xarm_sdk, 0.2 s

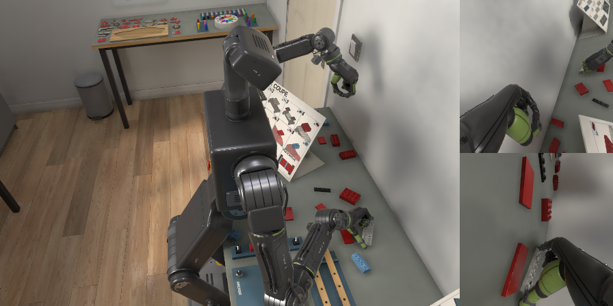R 443 -112 11, 63 -37 -68, 50 87 0, 72, tips 15 -13 123, 15 106 124, 7 43 74, -10 41 63, -22 40 57. L 445 270 324, 0 -1 -100, -77 64 -1, 0, tips 17 -42 106, 19 -51 108, 7 -45 63, -10 -42 57, -21 -42 52. Base. Camera -71 -759 1061, 6 73 -68, 99 -13 -5
right.set_servo_cartesian([442.6, -111.9, 10.7, -179.6, 47.1, 150.4])
right.set_gripper_position(641)
right.move_thumb(15.2, -12.7, 122.9)
right.move_index(15.3, 106.1, 123.5)
right.move_middle(6.6, 43.4, 73.6)
right.move_ring(-10.1, 40.9, 62.6)
right.move_little(-22.0, 39.8, 56.6)
left.set_servo_cartesian([445.3, 269.9, 324.2, -179.7, -0.1, -130.0])
left.set_gripper_position(0)
left.move_thumb(17.3, -42.0, 106.4)
left.move_index(19.5, -50.9, 107.6)
left.move_middle(6.8, -44.6, 63.3)
left.move_ring(-9.7, -42.3, 57.0)
left.move_little(-21.5, -41.5, 51.5)
base.move(0.0, 0.0, 0.0)

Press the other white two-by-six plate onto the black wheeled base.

right.set_servo_cartesian([442.6, -112.7, 13.8, -179.6, 47.1, 150.4])
right.set_gripper_position(642)
right.move_thumb(15.4, -12.7, 123.0)
right.move_index(15.4, 106.8, 123.9)
right.move_middle(6.6, 43.4, 74.1)
right.move_ring(-10.1, 40.8, 64.6)
right.move_little(-21.0, 39.7, 58.4)
left.set_servo_cartesian([445.2, 270.0, 324.3, -179.7, -0.1, -130.0])
left.move_thumb(21.2, -62.0, 91.4)
left.move_index(23.4, -32.0, 92.6)
left.move_middle(6.8, -44.6, 63.2)
left.move_ring(-9.8, -42.3, 57.0)
left.move_little(-21.9, -41.5, 51.9)
base.move(0.1, 0.0, 0.0)
